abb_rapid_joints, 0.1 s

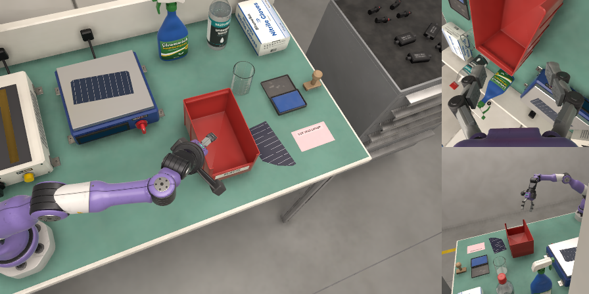R joints 62 44 46 -60 51 -70, 360 -337 215, 62 -1 -78, -72 38 -58, 70. Camera -4 -462 988, 45 10 -89, 38 -92 9
MoveAbsJ [61.8,44.3,46.5,-59.7,50.9,-69.9], vmax, fine, tool0;
g_MoveTo 69.8;

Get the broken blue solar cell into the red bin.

MoveAbsJ [61.9,45.0,51.1,-57.9,50.5,-66.5], vmax, fine, tool0;
